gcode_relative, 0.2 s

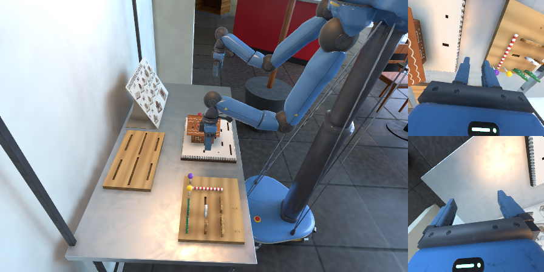R 584 -255 239, 0 0 -100, 0 100 0, 94. L 441 334 151, -4 17 -98, -39 90 17, 30. Base. Camera 243 1095 872, 21 -73 -65, -94 -33 7

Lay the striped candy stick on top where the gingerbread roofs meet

T2 G91 G1 X-20.1 Y40.2 Z-12.5 A-2.6 B-1.6 C-2.2 S29.3
